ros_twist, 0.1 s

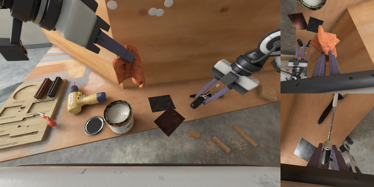R 400 -291 1008, 0 25 -97, -80 -58 -14, 32. L 405 37 1218, 47 -53 -70, 74 67 0, 10. Base. Head 0 51. Camera 146 0 1365, 62 0 -78, 0 -100 0

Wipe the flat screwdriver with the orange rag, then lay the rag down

right_twist: {linear: {x: -0.055, y: 0.076, z: 0.073}, angular: {x: -0.05, y: -0.35, z: 1.52}}
right_gripper: {position: 0.000}
left_twist: {linear: {x: 0.000, y: 0.000, z: 0.000}, angular: {x: 0.00, y: 0.00, z: 0.00}}
left_gripper: {position: 0.006}
cmd_vel: {linear: {x: 0.000, y: 0.000}, angular: {z: 0.00}}
head: {pan: 0.00, tilt: 0.00}
